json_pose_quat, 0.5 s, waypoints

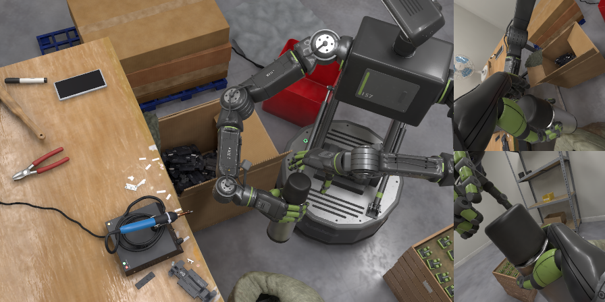R 477 -137 811, -64 65 -41, 58 76 30, 53, tips 11 7 125, 20 77 124, 5 73 126, -13 76 122, -28 87 110. L 452 -128 914, 27 -13 -95, 50 86 3, 89, tips 15 5 124, 21 -99 125, 4 -99 125, -13 -99 122, -27 -95 107. Camera 1244 -155 2335, -48 -13 -87, -36 93 5
{"right": {"position": [0.477, -0.137, 0.811], "rotation": [0.459, -0.191, -0.818, -0.289], "gripper": 0.053, "thumb": [0.011, 0.007, 0.125], "index": [0.020, 0.077, 0.124], "middle": [0.005, 0.073, 0.126], "ring": [-0.013, 0.076, 0.122], "little": [-0.028, 0.087, 0.110]}, "left": {"position": [0.452, -0.128, 0.914], "rotation": [0.148, 0.260, 0.954, -0.025], "gripper": 0.089, "thumb": [0.015, 0.005, 0.124], "index": [0.021, -0.099, 0.125], "middle": [0.004, -0.099, 0.125], "ring": [-0.013, -0.099, 0.122], "little": [-0.027, -0.095, 0.107]}}

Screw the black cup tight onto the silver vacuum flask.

{"right": {"position": [0.478, -0.136, 0.811], "rotation": [0.445, -0.194, -0.816, -0.313], "gripper": 0.038, "thumb": [0.016, 0.039, 0.123], "index": [0.020, 0.058, 0.122], "middle": [0.005, 0.062, 0.122], "ring": [-0.012, 0.070, 0.120], "little": [-0.028, 0.088, 0.110]}, "left": {"position": [0.452, -0.128, 0.915], "rotation": [0.145, 0.213, 0.966, -0.035], "little": [-0.028, -0.098, 0.106]}}
